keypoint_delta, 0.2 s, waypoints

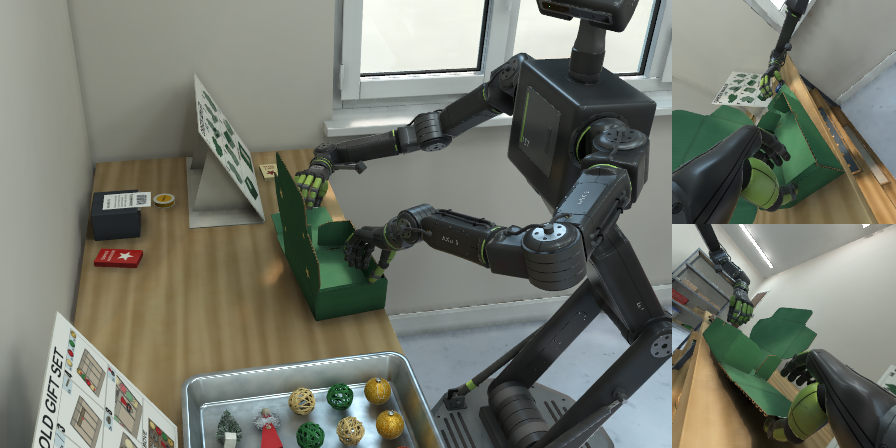R -41 936 1663, -18 65 -74, -16 -76 -63, 63, tips 15 8 124, 21 85 125, 4 86 125, -13 86 122, -28 88 110. L 87 887 1321, -30 95 1, 36 12 -92, 31, tips 15 -24 125, 21 -69 126, 4 -69 125, -13 -70 122, -27 -72 109. Base. Camera 1791, 1 51 86, 100 -2 0

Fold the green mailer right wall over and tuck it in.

R500500500501503503499496497t500500500i500501500m500500500r500500500l500501500 L478496520526505504521509492t500500500i500499500m500499500r500500500l500501499 B500500500
